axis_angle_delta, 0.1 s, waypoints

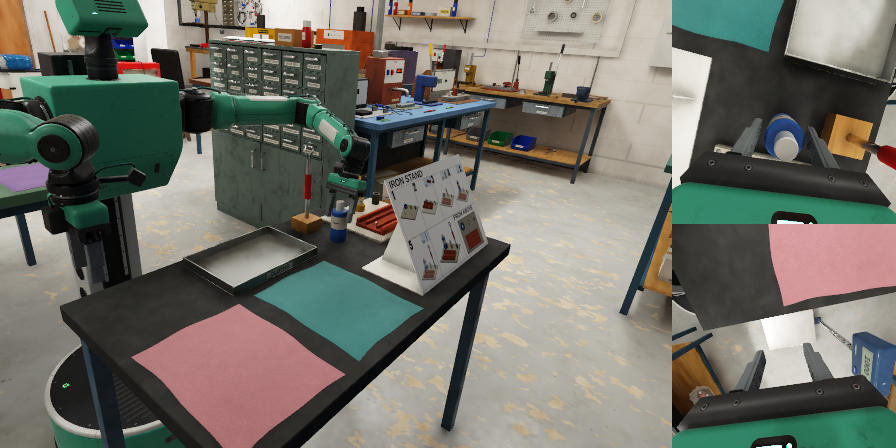R 577 -296 1029, -1 -1 -100, 100 -2 0, 56. L 527 429 902, 2 -30 -95, -100 -8 0, 64. Base. Camera 1272 -530 1404, -57 72 -40, 77 64 6

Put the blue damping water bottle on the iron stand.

right position: 0.0 0.0 0.0; rotation: 0.17 -0.20 0.96 0.6
left position: 0.0 0.1 -0.1; gripper: 4.3
base: 0.0 -0.1 0.0
